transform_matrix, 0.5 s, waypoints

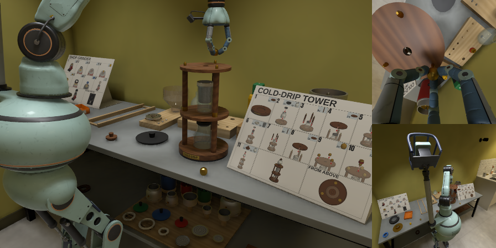R 384 -408 370, -1 -3 -100, 100 1 -1, 17, tips 0 -19 145, 14 8 143, -13 7 143. Base. Camera -578 -904 473, 79 51 -34, 54 -84 0
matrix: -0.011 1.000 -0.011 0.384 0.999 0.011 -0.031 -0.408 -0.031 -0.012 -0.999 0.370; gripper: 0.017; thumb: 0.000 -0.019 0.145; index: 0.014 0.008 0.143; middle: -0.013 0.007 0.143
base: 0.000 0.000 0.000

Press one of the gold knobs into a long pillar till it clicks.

matrix: -0.003 1.000 -0.012 0.384 1.000 0.002 -0.031 -0.408 -0.031 -0.012 -0.999 0.363; gripper: 0.002; thumb: 0.000 0.000 0.134; index: -0.003 -0.006 0.131; middle: 0.004 -0.007 0.131
